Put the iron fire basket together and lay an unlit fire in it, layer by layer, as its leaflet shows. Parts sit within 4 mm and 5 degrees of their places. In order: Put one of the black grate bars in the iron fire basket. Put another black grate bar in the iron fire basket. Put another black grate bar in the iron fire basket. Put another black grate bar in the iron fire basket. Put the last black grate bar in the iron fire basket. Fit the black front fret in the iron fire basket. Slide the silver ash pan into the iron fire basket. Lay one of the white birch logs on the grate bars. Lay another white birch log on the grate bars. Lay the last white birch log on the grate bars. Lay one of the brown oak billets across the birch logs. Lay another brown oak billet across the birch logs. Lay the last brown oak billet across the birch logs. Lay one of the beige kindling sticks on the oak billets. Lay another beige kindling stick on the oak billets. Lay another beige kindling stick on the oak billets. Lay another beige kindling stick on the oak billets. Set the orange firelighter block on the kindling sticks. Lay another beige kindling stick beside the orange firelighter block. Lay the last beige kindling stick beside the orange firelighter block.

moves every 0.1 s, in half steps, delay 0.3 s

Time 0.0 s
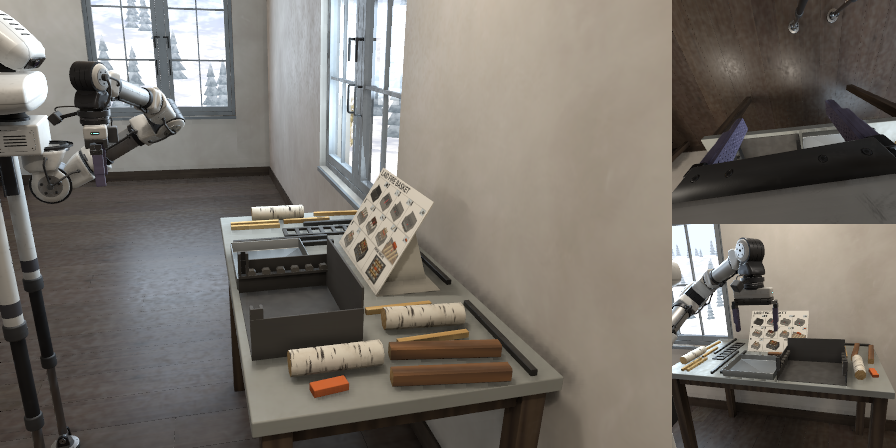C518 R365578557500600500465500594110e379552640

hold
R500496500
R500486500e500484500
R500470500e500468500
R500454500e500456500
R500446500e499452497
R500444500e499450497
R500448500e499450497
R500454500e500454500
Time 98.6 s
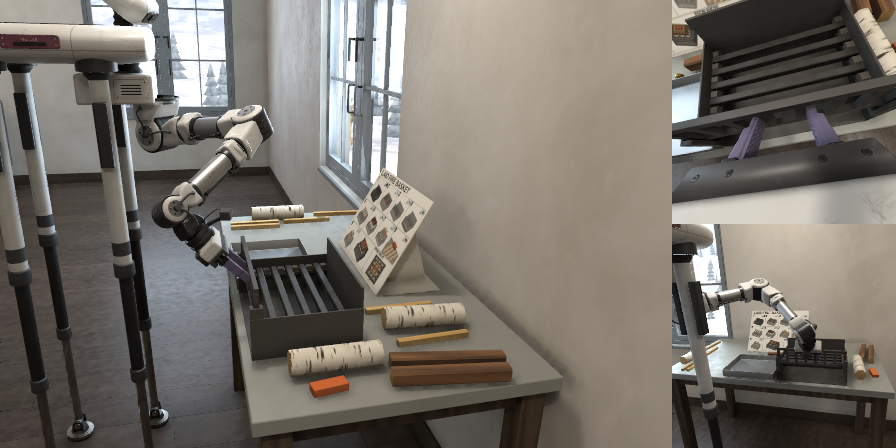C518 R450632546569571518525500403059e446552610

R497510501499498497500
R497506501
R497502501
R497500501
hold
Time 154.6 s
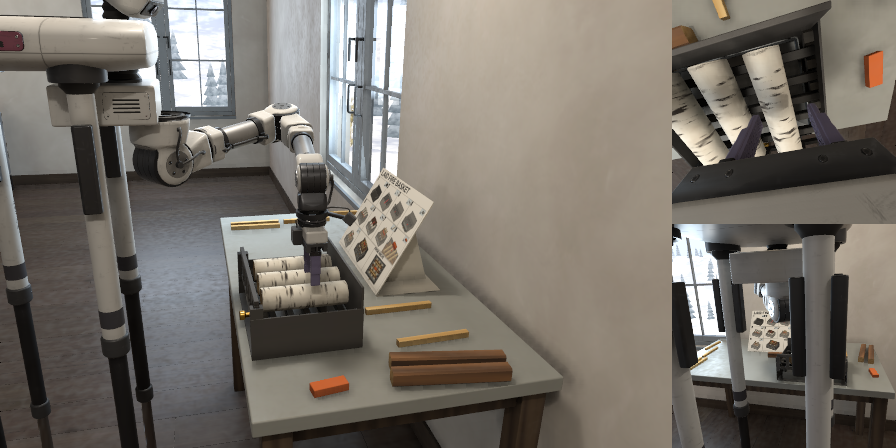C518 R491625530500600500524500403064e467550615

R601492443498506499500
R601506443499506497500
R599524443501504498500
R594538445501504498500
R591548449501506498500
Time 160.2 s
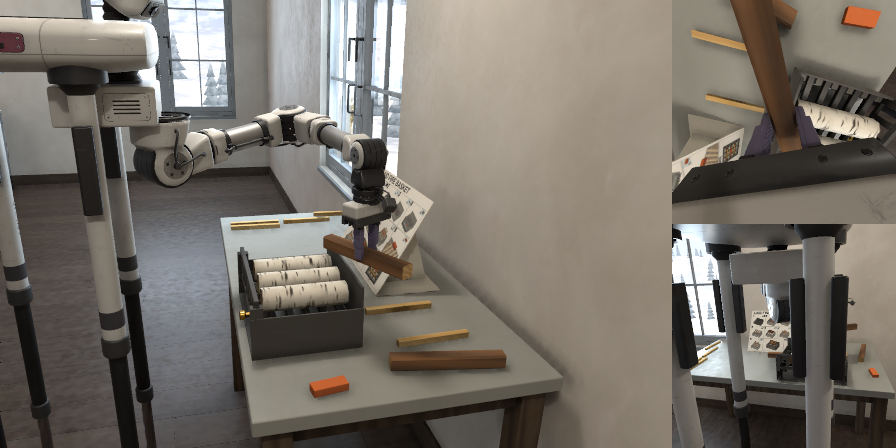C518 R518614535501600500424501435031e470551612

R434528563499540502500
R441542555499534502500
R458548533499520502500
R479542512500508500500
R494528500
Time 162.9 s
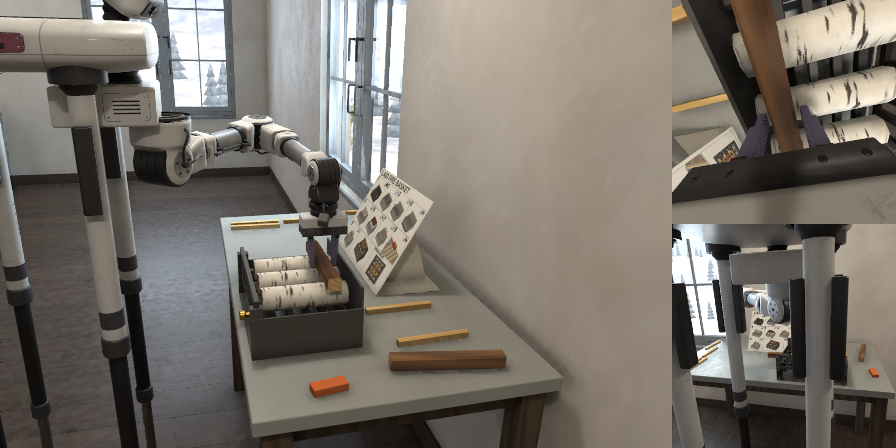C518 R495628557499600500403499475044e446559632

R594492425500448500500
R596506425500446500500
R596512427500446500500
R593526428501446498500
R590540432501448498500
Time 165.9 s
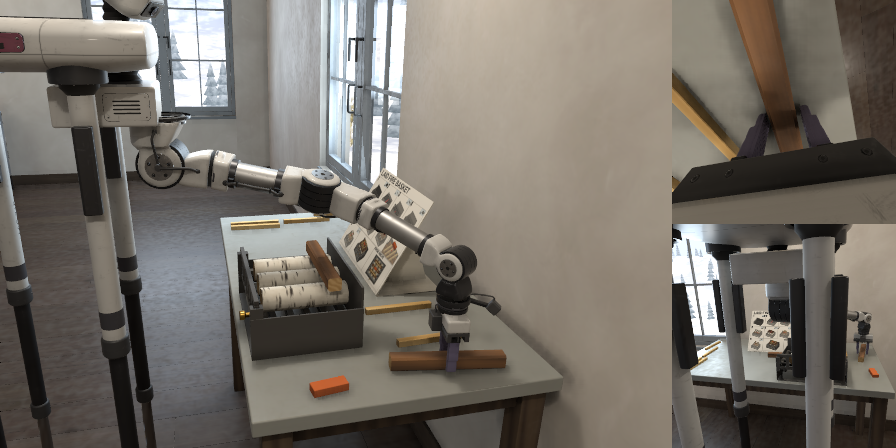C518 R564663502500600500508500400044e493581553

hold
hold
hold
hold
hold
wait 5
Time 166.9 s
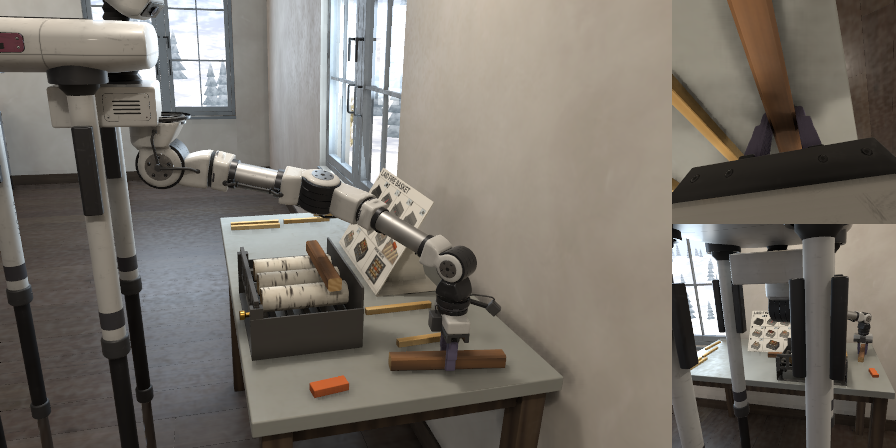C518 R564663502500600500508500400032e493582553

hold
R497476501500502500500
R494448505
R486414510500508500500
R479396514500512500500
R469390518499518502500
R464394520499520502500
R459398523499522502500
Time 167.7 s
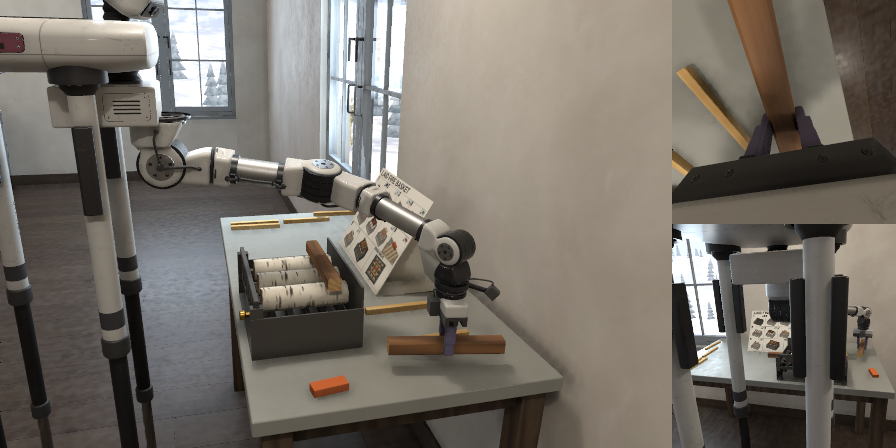C518 R562652504501600500504500400031e493576558

R459398523502524501500e487448555
R457400524502526501500
R452408525499528502500
R446440527499530502500
R444474525499532502500
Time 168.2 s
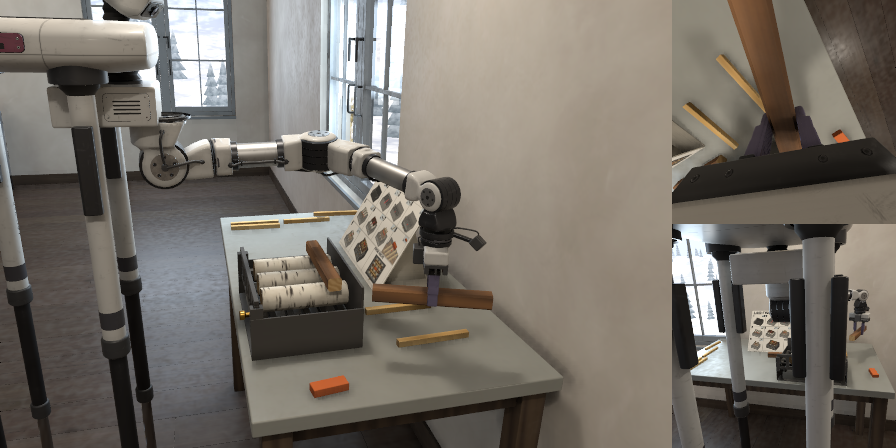C518 R553626509501600500485500401031e492562573

R454496519499526502500
R470500516499518502500
R484500510
R494500505500504500500
hold
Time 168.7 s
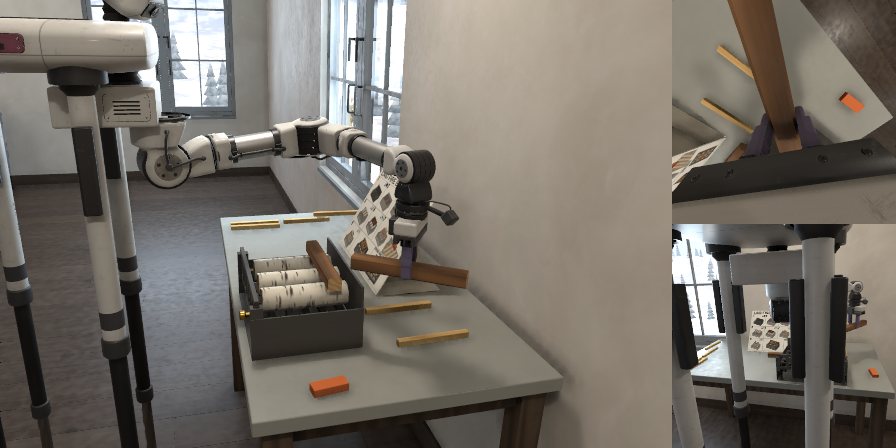C518 R541616515500600500463500407031e487555586

hold
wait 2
B499503500
B494510500
B488520500
B483528500
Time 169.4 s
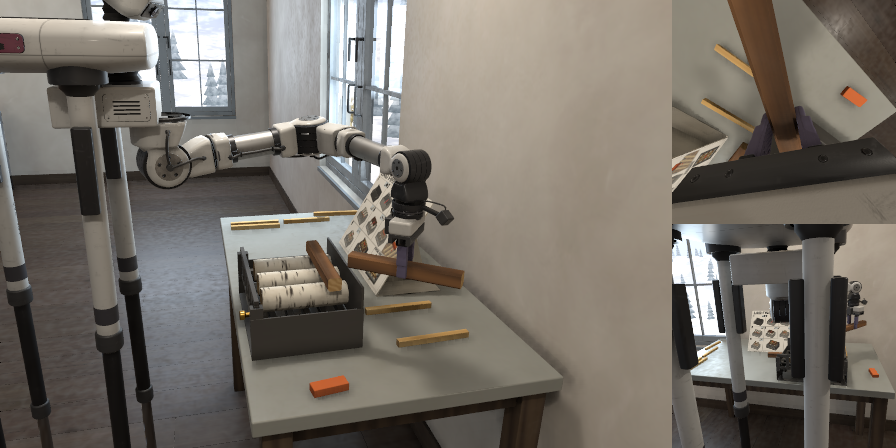C518 R540616515500600500460500408031e486555588

B482533500
B482532501
B485526501
B490516500
hold
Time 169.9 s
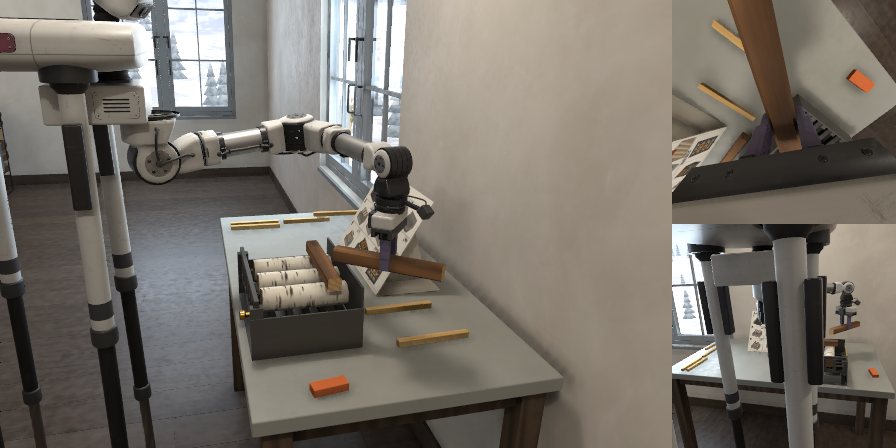C518 R530616525500600500460500408031e478555596

R503502497502500501500
hold
hold
hold
hold
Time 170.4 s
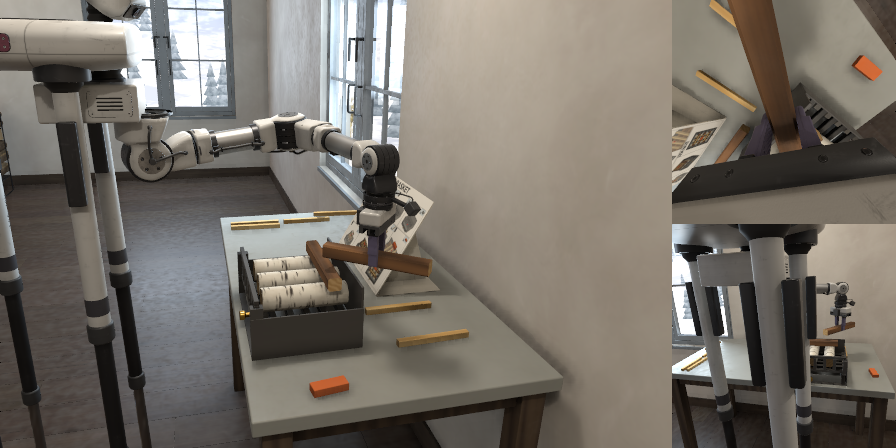C518 R526616530500600500460500408031e472554603

hold
hold
hold
R473500513500514500500
R444500527500530500500
R416494543500546500500
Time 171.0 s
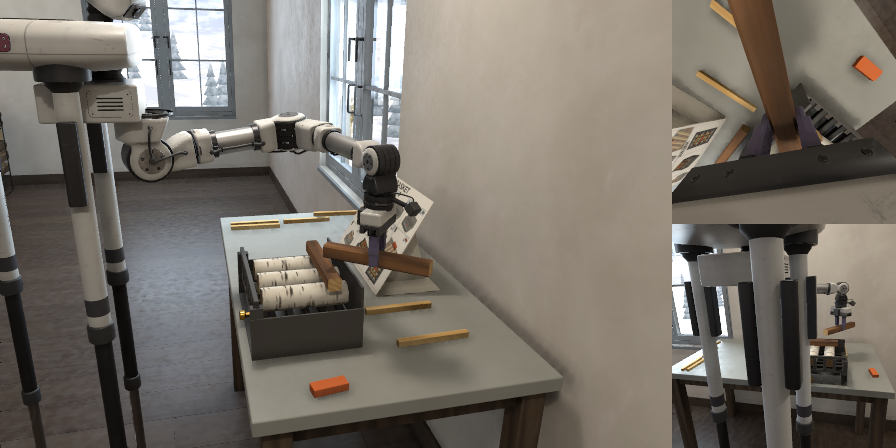C518 R526616530500600500460500408031e472554602

R401488551500556500500
R391488556500562500500
R390492558499562502500
R391498561501562503500
R396506558501560503500
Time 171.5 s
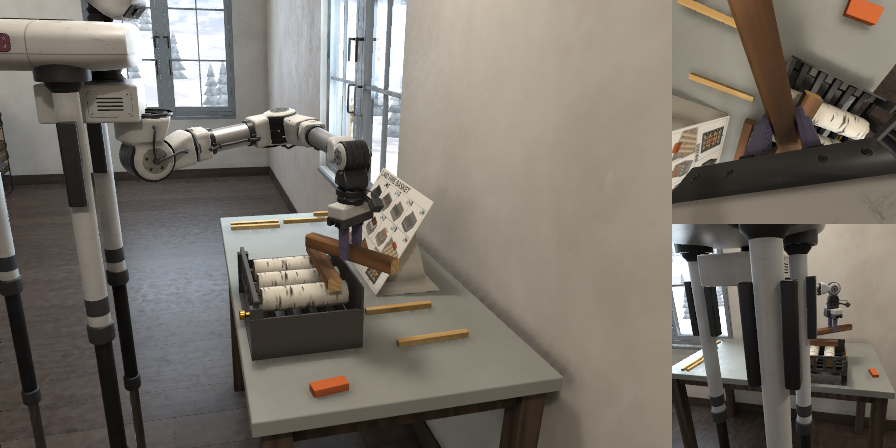C518 R508615538501600500432501427031e465553615

R411528550501552503500
R432550538499540502500
R460556521499524502500
R482546509
R496526501
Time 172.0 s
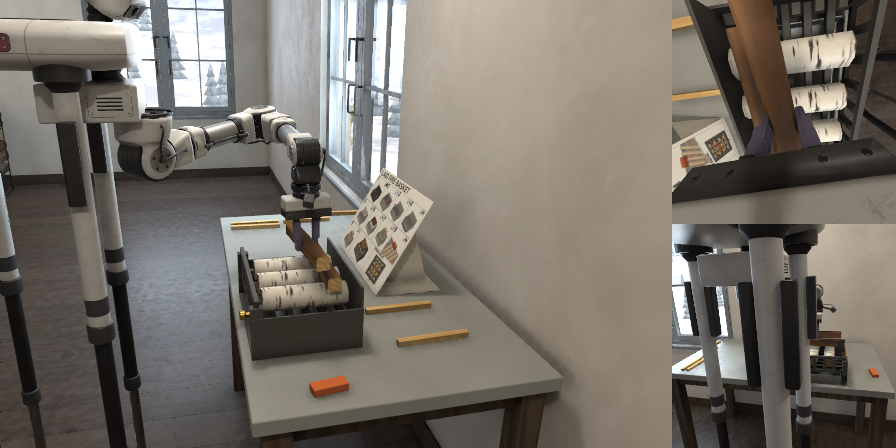C518 R484618552501600500405501468031e449554633

R498510499500500500500
hold
hold
hold
R502508501
R503518499
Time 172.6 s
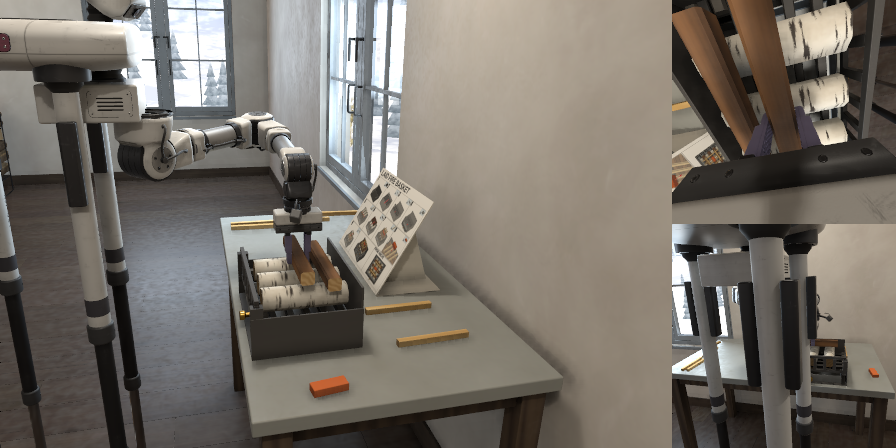C518 R480626553500600500403500475031e446559637

R501522498
R500518500
R500512500
R499508502500500500514
R499504502500500500513
R499502502
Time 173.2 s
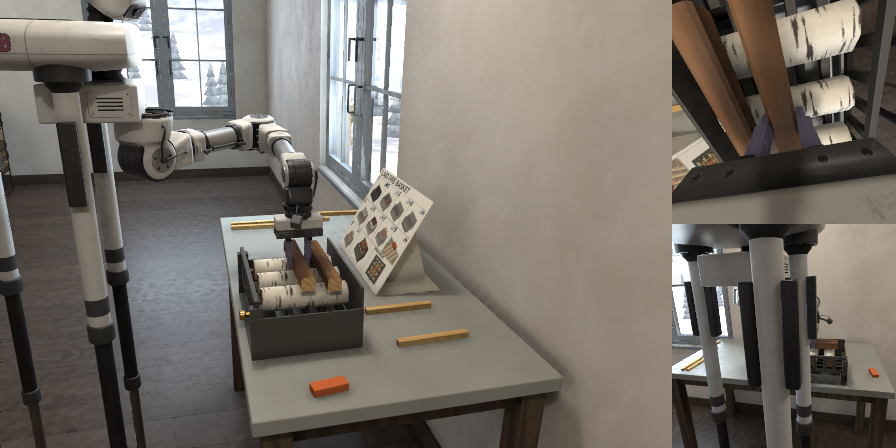C518 R480630553500600500403500475031e447560637

hold
hold
hold
hold
hold
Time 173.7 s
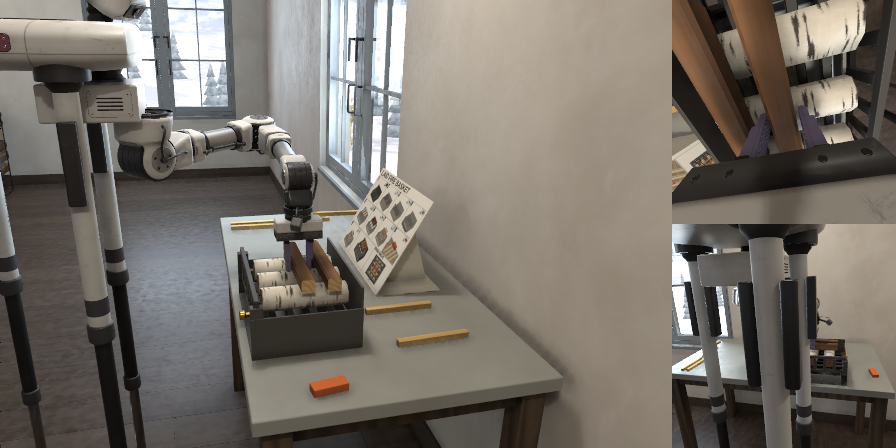C518 R480631553500600500403500475045e446561637

R499474502e498496499
R501448509
R513432531
R528436559
R539458583
R543484599
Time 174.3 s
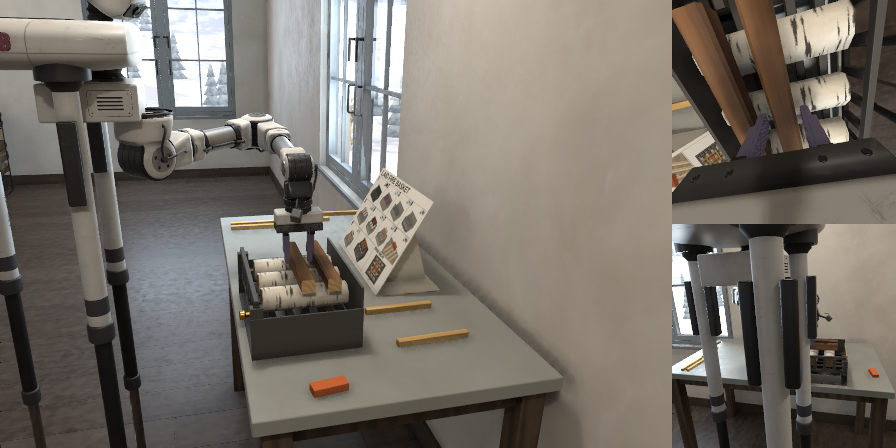C518 R480625555500600500403500475044e445560637

R549502605
R551506606502498501500
R551506606
R549502605
R549502607
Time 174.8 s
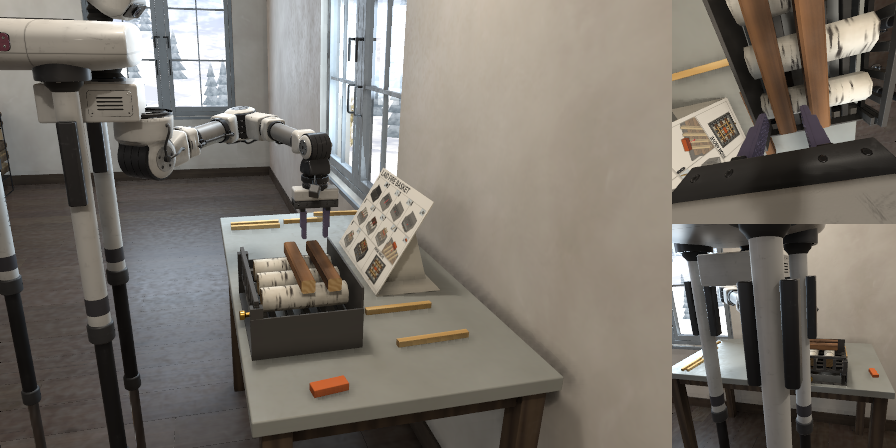C518 R491618577500600499403500475044e433556645

R547508605
R543534593
R534562571501498498500
R519590541e499554504
R505604516
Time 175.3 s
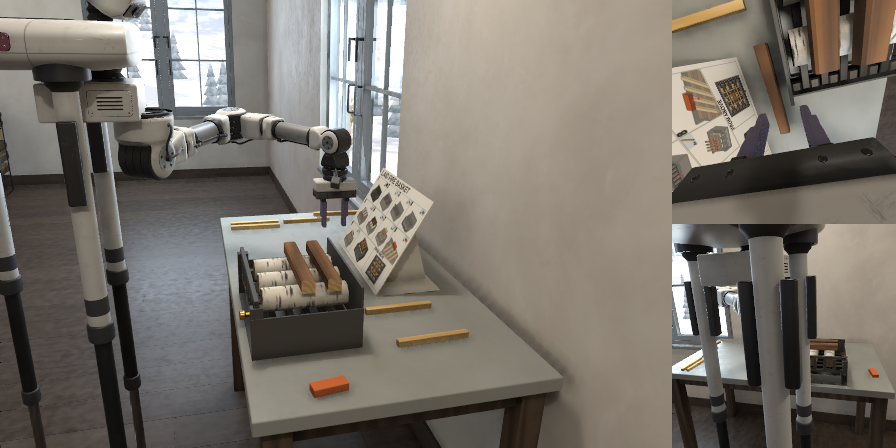C518 R503619604500600500403500474044e425557649

R499610502
R500604500
R500584500
R502558501
R502530501
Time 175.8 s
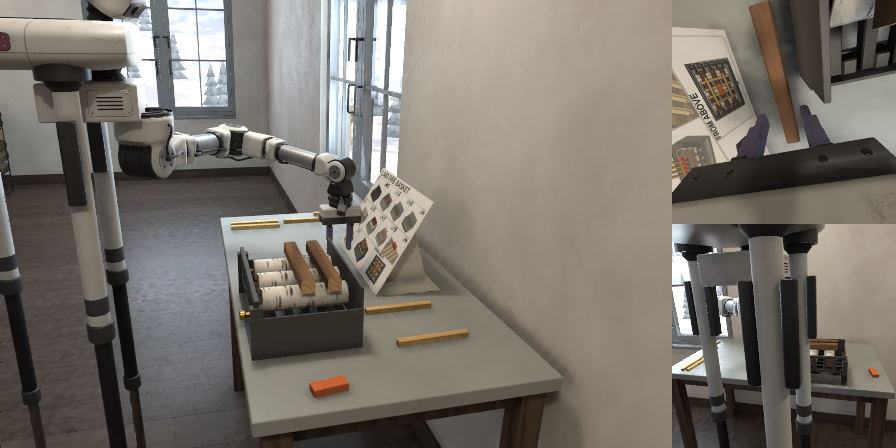C518 R506643611500600500404500473044e425569650

hold
hold
hold
hold
R500514500
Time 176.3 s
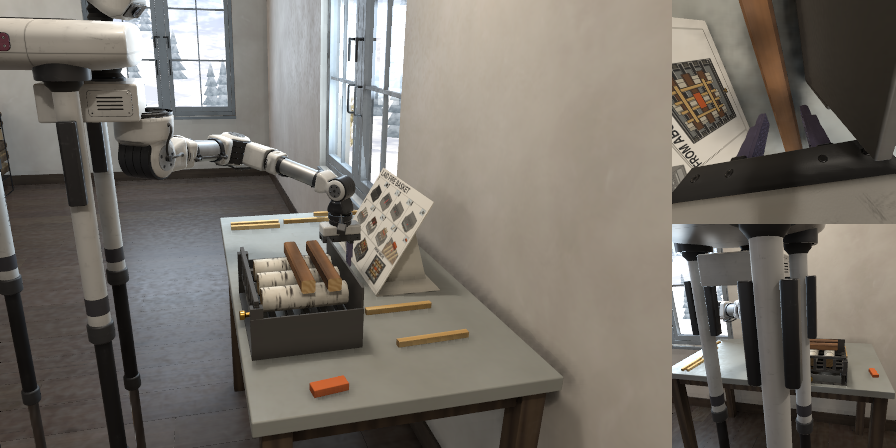C518 R506653612500600500404500473044e426576649

R500528500
R501538498
R501536498
R500534500
R500528500
R500516500
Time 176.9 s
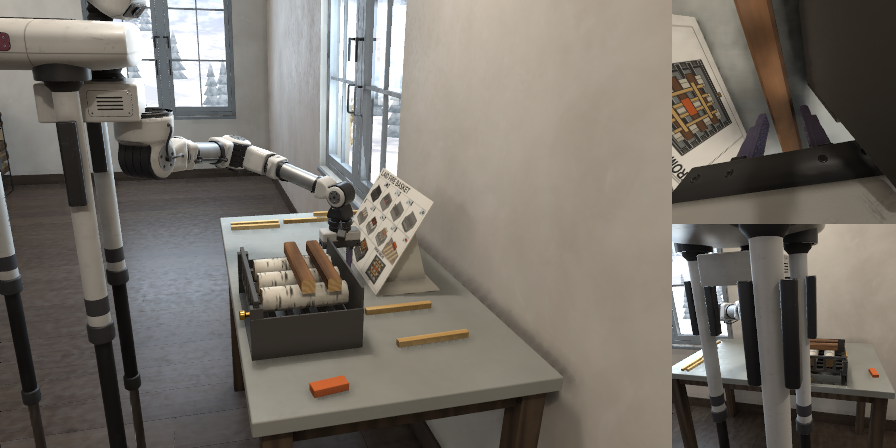C518 R506659611500600500404500473044e426578648

hold
hold
R500500500500502500475
hold
hold
hold
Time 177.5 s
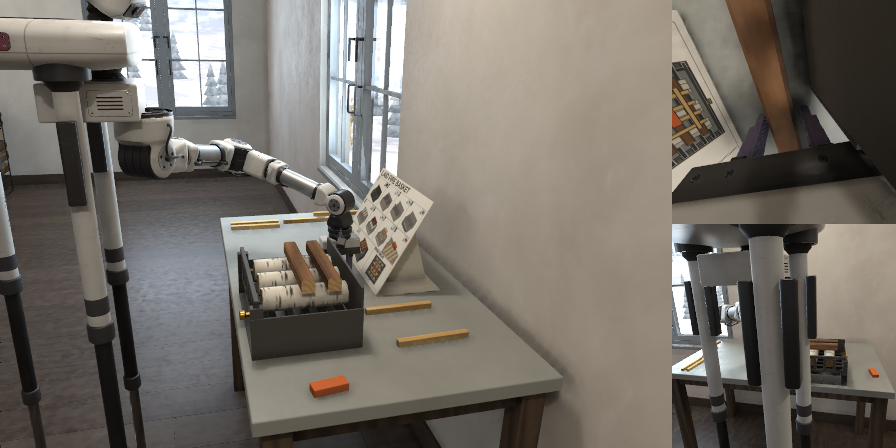C518 R506663611500600500404500473044e427581648

hold
hold
R499470502
R499436504
R498402506e490452512
R495388503e488448511
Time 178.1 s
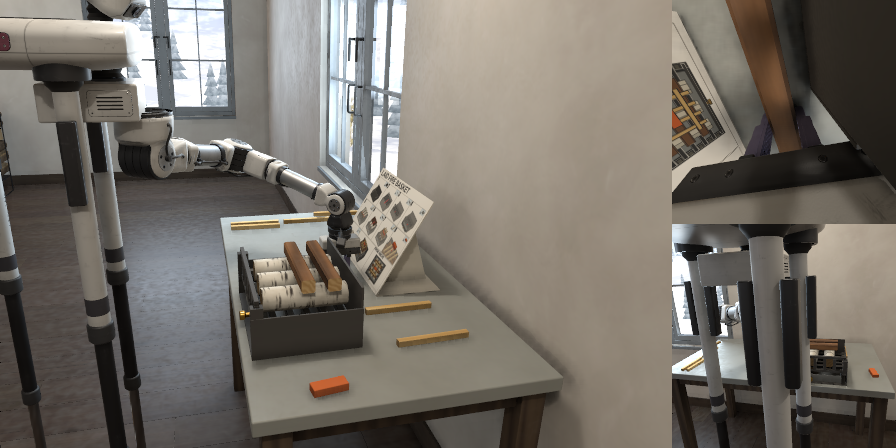C518 R506663611500600500403500474031e427581647

R499380502e489444509
R502380501
R498382493
R489388482
R467414452
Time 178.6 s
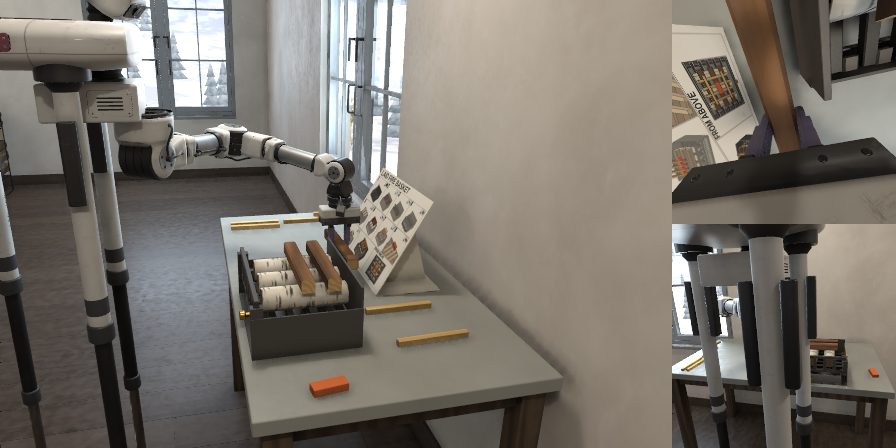C518 R506638612501600500403501474031e424569650

R444446424
R431474403
R428486394
R428494394
R428496400
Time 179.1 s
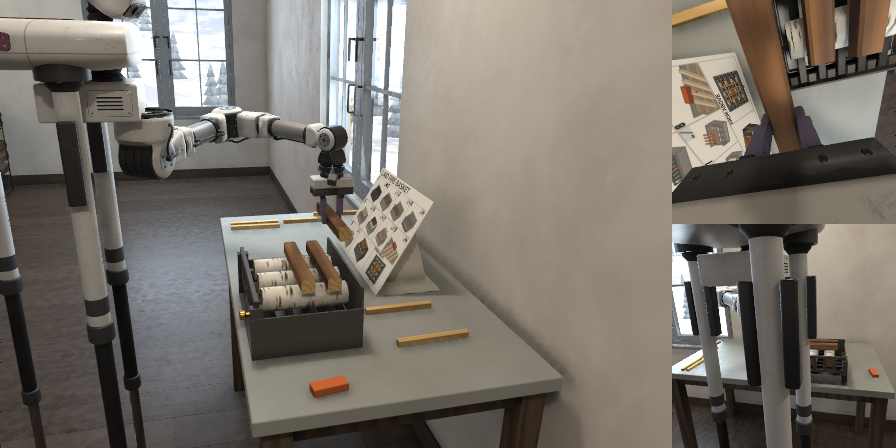C518 R498617601501600500403501474031e422557650

R428498402e527500487
R426500402
R427504398499502502500
R431510399
R440528408
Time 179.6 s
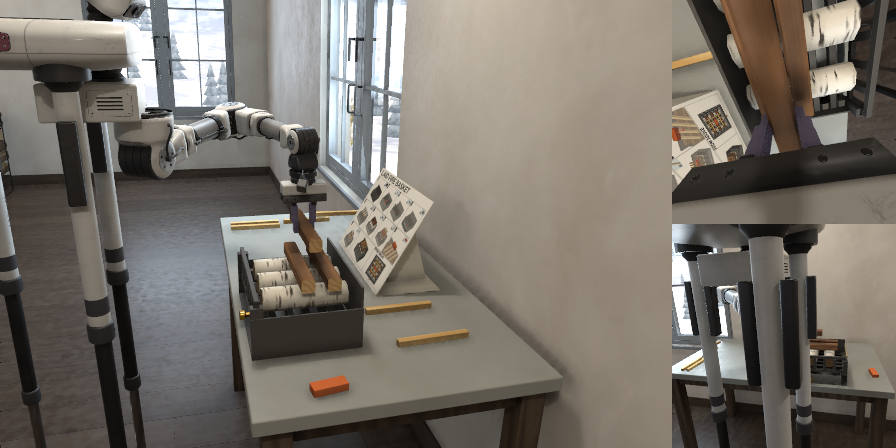C518 R480615576501600500403501474031e425554649

R452548426
R469554457
R486546483
R498526499
hold
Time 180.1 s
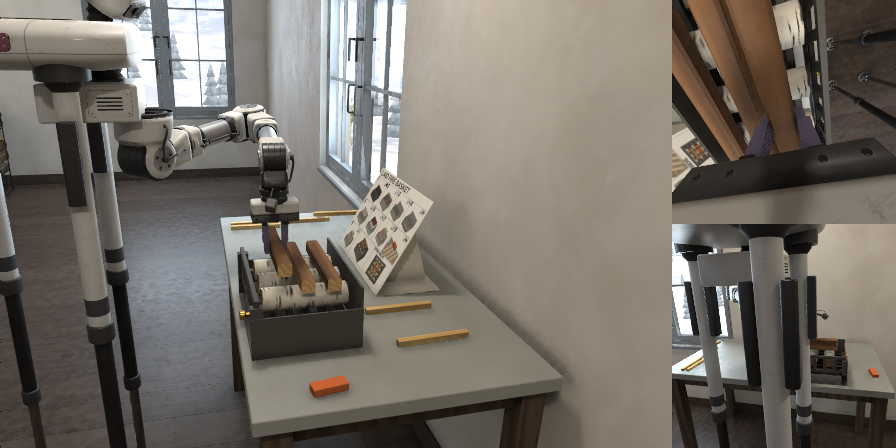C518 R465622554500600501403500475031e440554641

hold
R500500500
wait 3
R500508500
R500516500
R500518500
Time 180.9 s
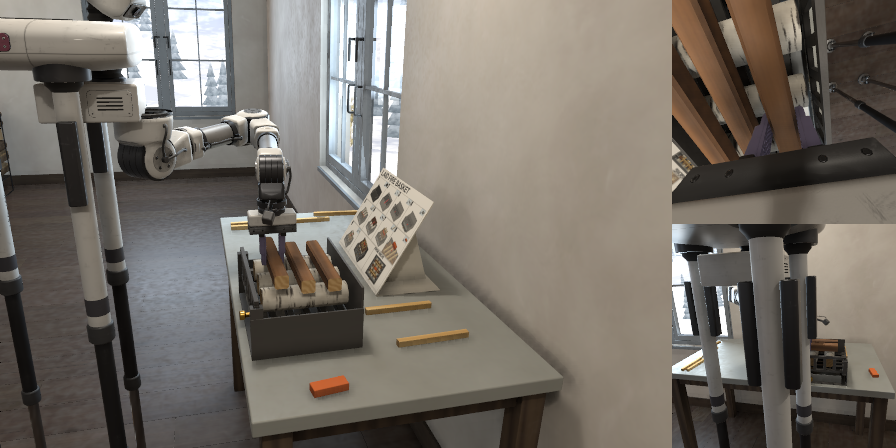C518 R465627553500600500403500475031e442557640

R499514502
R499510502
R500510500498500499515
R501506498498500499513
hold
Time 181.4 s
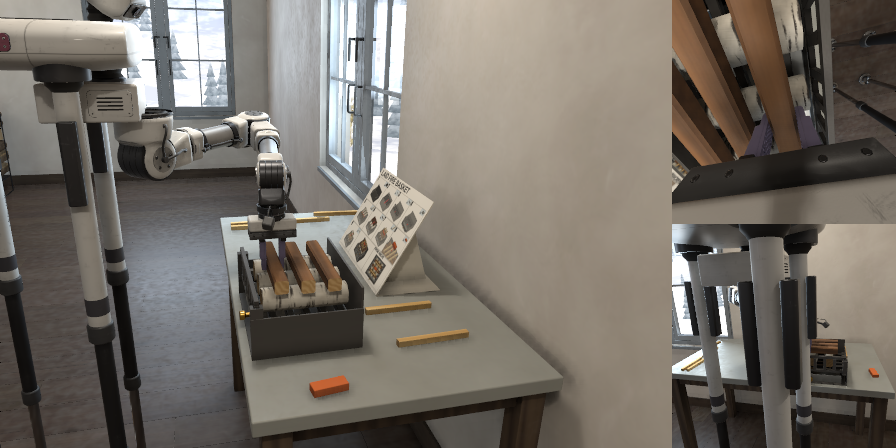C518 R465631553500600500403500475031e442559639

hold
hold
hold
hold
hold
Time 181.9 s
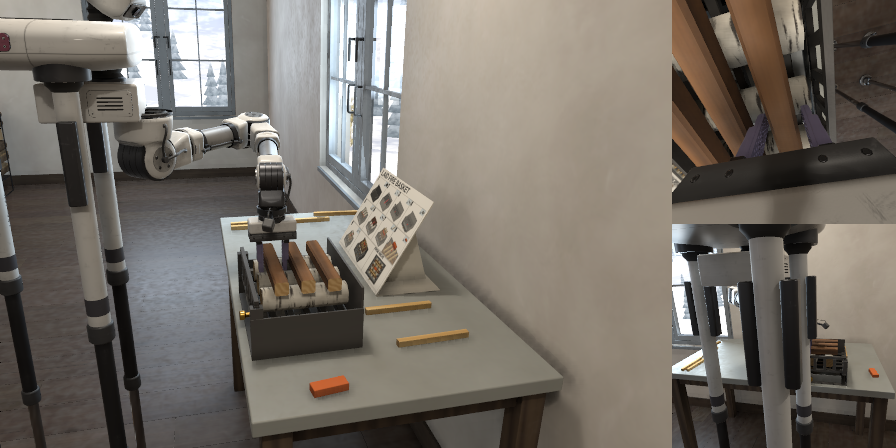C518 R465632553500600500403500475044e442560640

R502470501
R503440505500498500500
R503422524501484498500
R502426547502466501500e447466530
R505448571500448500500
R507476586500440500484
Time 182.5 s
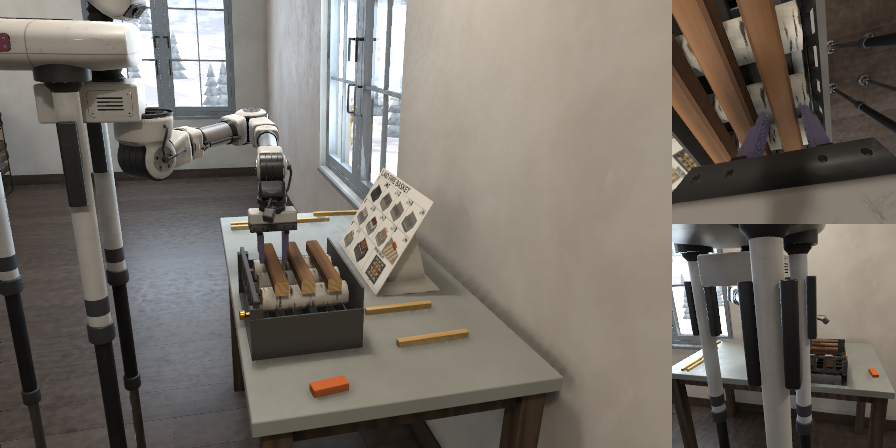C518 R465624554500600499403500474044e441556640

R505494594500434500500
R505500594499434502500
R505502594500434500500
R507504594502434501500
R507504594502434501500
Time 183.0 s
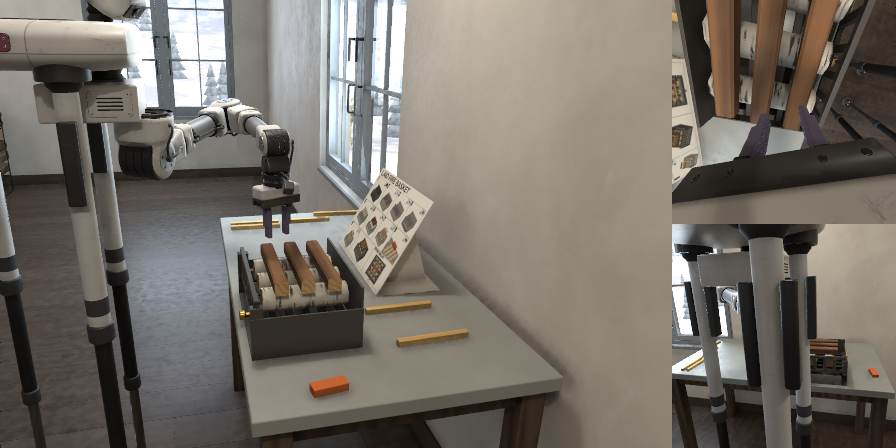C518 R466615573501600500426500432033e422551650

R505506594500436500500
R501512592500436500500
R496516589502434501500
R492518586502434501500
R490520585502436501500e438510504
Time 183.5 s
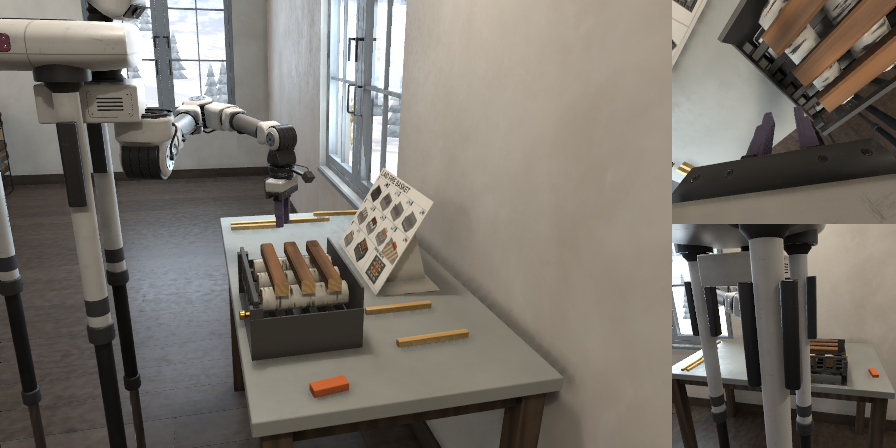C518 R467616596500600500475500403028e400550655

R488518586500436500500
R485518588500434500500
R487518588500434500500
R487518588502436501500
R489520589502436501500
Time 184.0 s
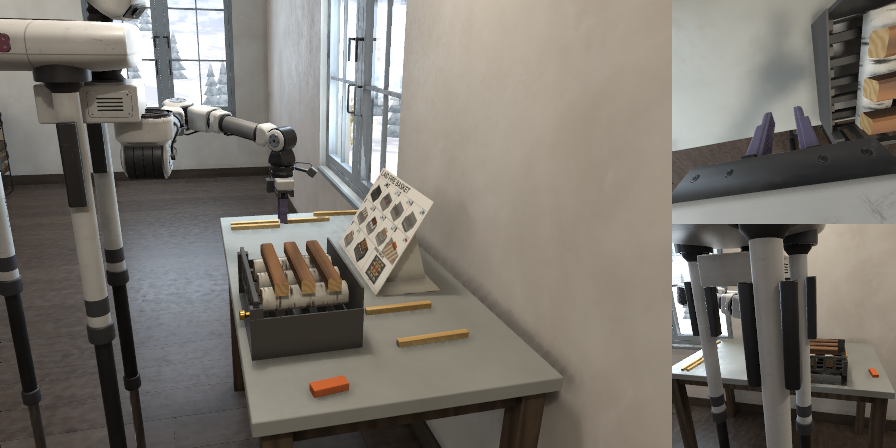C518 R464621618500600500531500405028e384552656

R489520589502436501500
R485520590500434500500
R481518588501434498500
R475518587501434498500e468514494
R475520587502436501500e474516496
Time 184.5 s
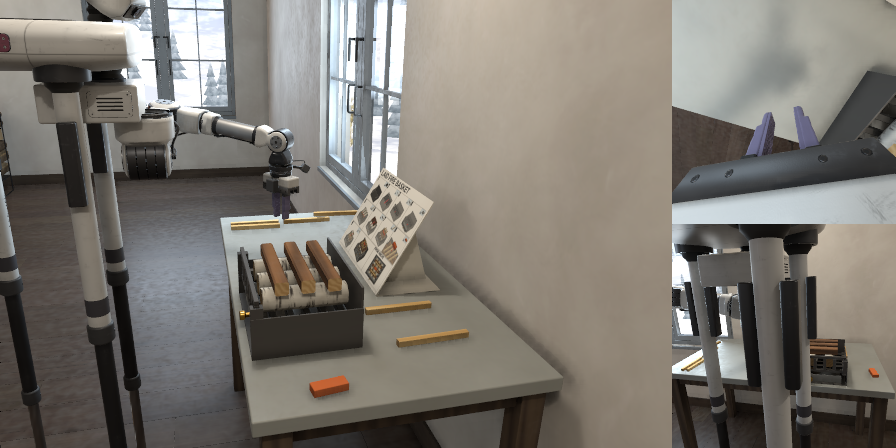C518 R461626640499600500578501437028e374554655

R477520589502436501500
R477522589500436500500
R473522588500434500500
R469522587500434500500
R465520586502436501500
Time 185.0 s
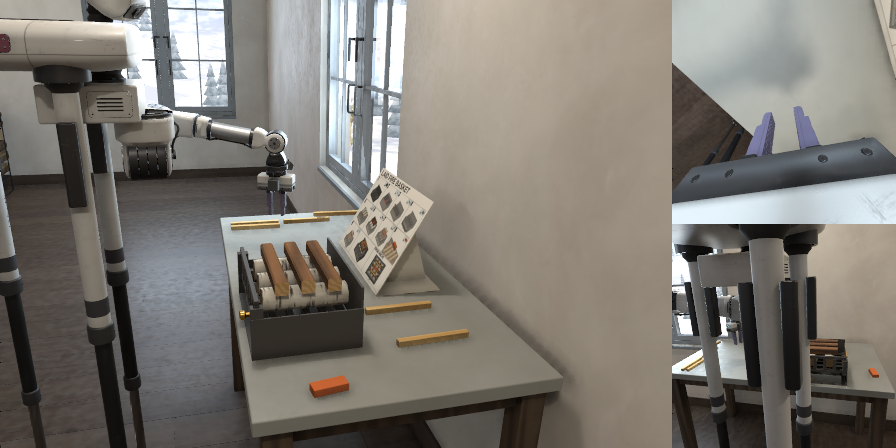C518 R455631663500600500599500489028e367557654

R464520583502436501500
R466520582502436501500
R466522582500434500500
R465522579500434500500
R463520579502434501500
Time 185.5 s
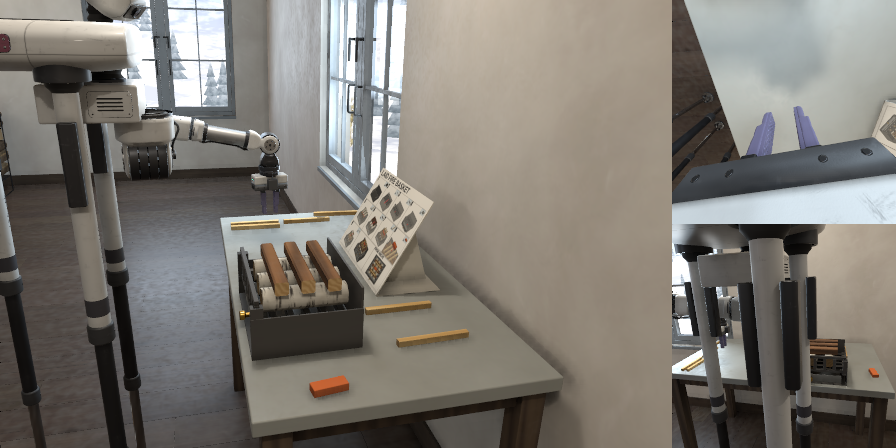C518 R447636684500600500589501545028e364560653

R463516581502436501500
R462516582500436500500
R460516582500436500500
R460518582502436501500
R456520581502434501500
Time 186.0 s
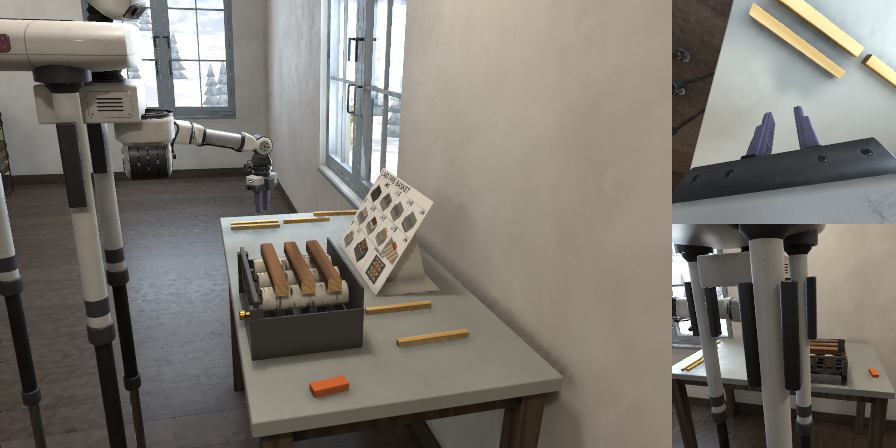C518 R438641704500600499551501586028e365563653

R455524578502436501500
R457538572502440501500
R463554564502448501500
R477558541502466501500
R490548518502484501500
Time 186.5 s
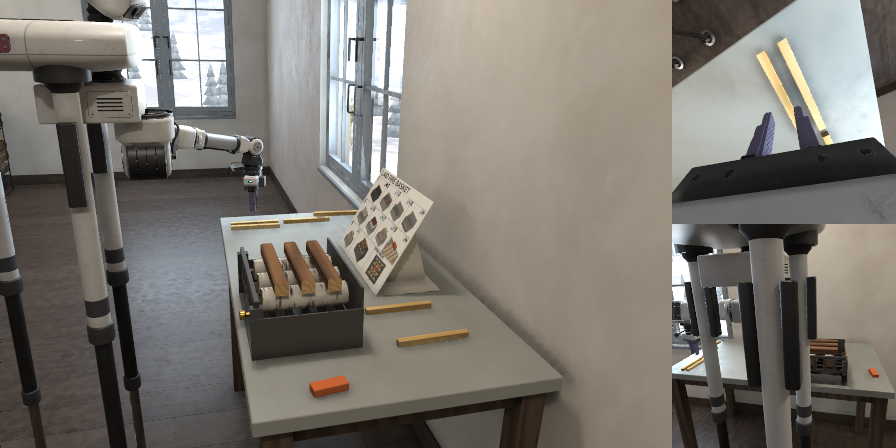C518 R427646724500600499497501600028e371568655

R499528504
hold
hold
hold
hold
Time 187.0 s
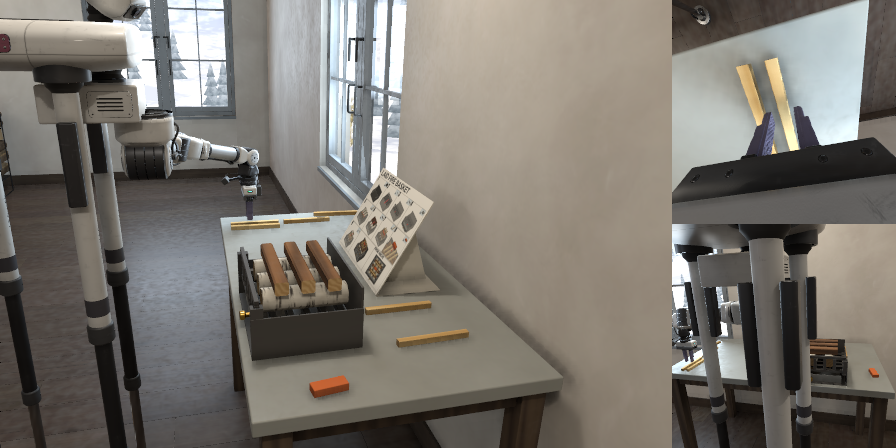C518 R422657731500600500475500597028e379576656

R500516500
R500532500
R500536500
R499526502
R500512500
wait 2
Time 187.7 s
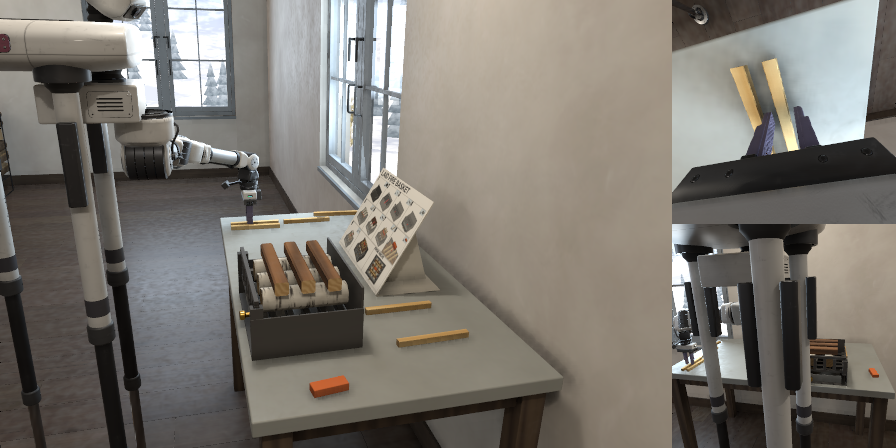C518 R422662731500600500476500597028e380579655

R500500500500500500478
hold
hold
hold
hold
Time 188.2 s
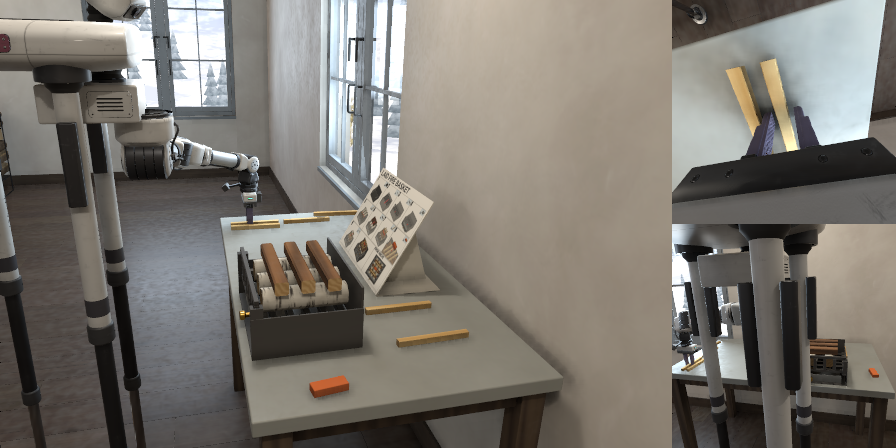C518 R422663731500600500476500597027e380580655

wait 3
R501472498500502500500
R505444491500506500500
R512426468500520500500
R521428438498534499500e437452493
R530440411498548499500e430460489
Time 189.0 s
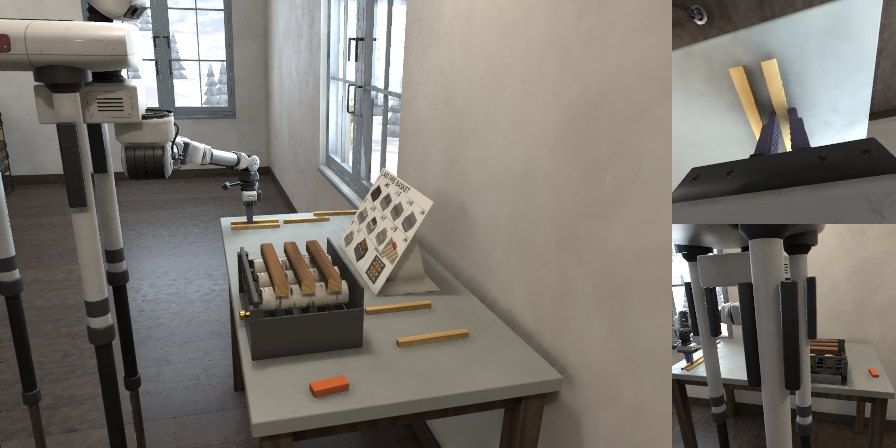C518 R423660731500600500477500597015e380579655

R532454395498556499500
R536468390498560499500
R539470395498560499500
R540472397498560499500
R540474399498560499500
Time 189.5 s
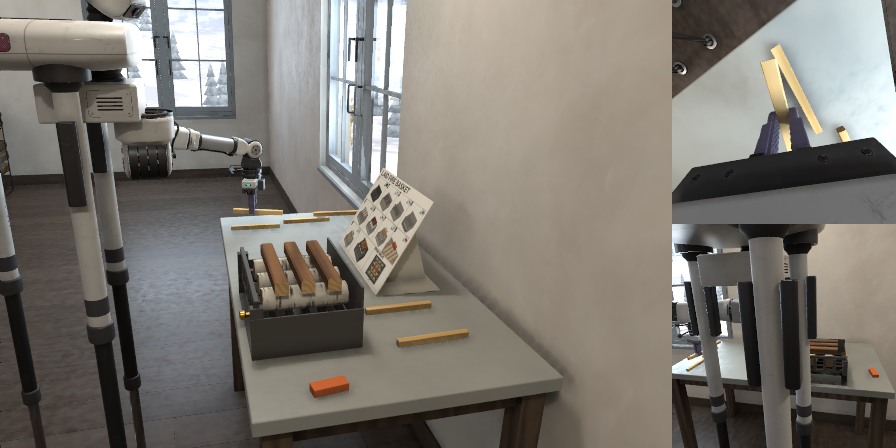C518 R429646712500600500512500599015e365568653

R539472395498560499500
R536470390499560502500
R535468385499560502500
R537466386498560499500
R542466392498560499500
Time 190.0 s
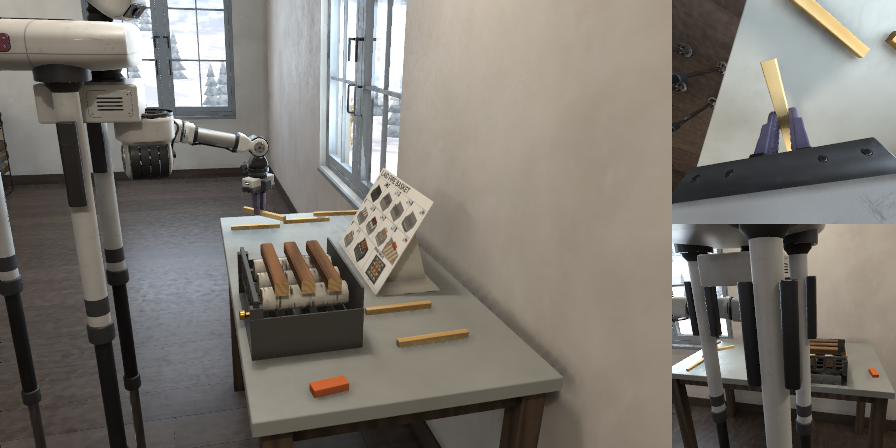C518 R439638686500600500560500580015e358561651

R545466397498560499500
R545468395498560499500e529492509
R540470391498560499500
R537472392500560500500
R536474396500558500500
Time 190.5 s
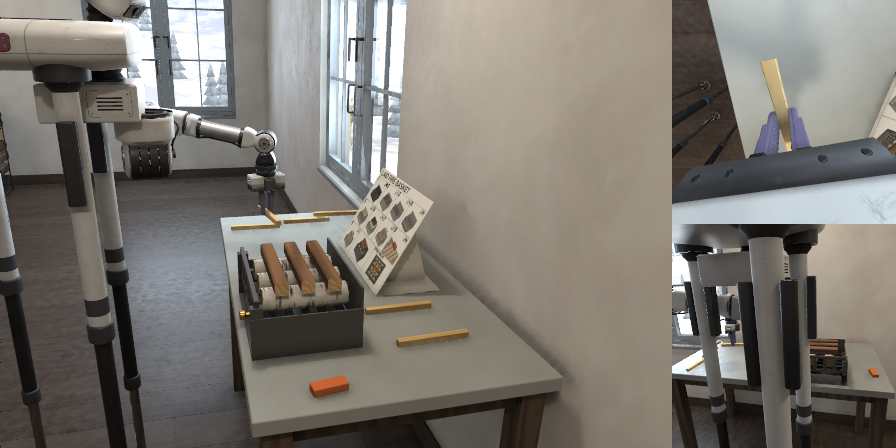C518 R449630659500600500592500540015e360554651

R536474396500558500500
R535474394497560501500
R535474394497560501500
R536476392500560500500
R534480391500560500500
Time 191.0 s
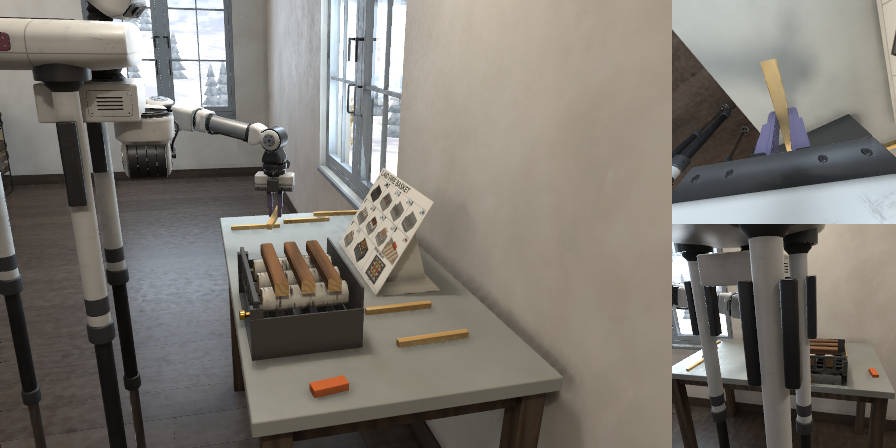C518 R458623633500600501599500489015e370551654

R534482391500560500500e589498502
R535484394498560499500e597506497
R539486395498560499500
R543490394498560499500
R543494394500560500500
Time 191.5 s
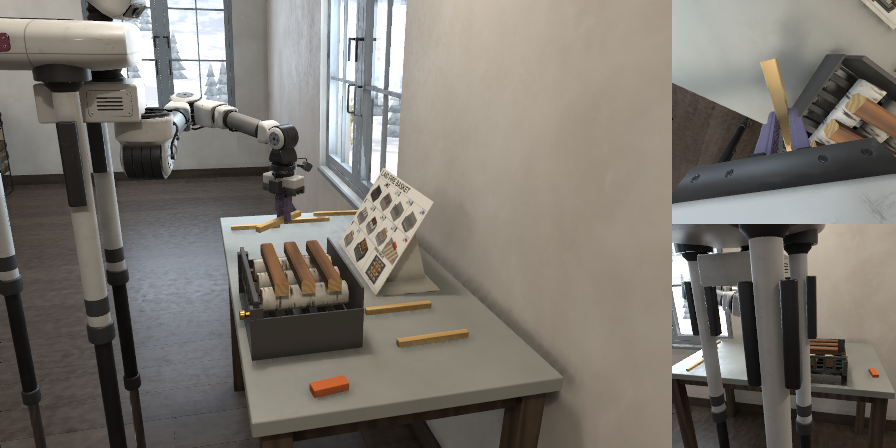C518 R467618606500600501580501440015e390548655

R543500394500560500500
R539506401500554500500
R529514427498540499500
R515518457498524499500
R505514483498510499500
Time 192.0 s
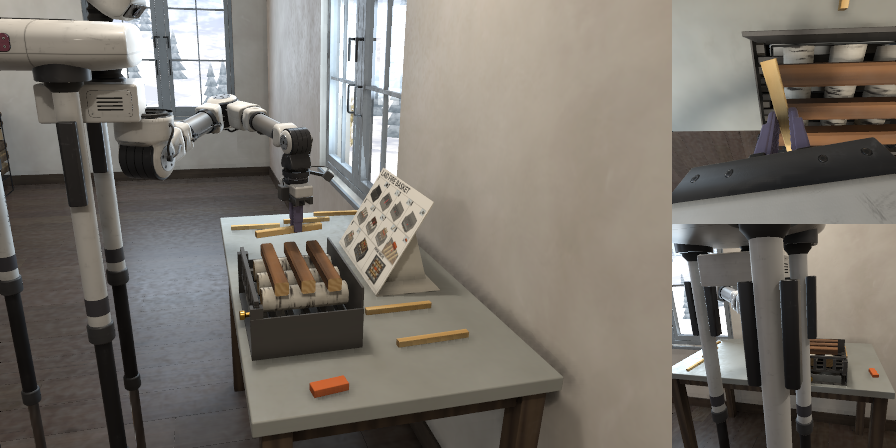C518 R478616579499600501539501408015e419548650

hold
hold
hold
hold
R498508499
R499516497
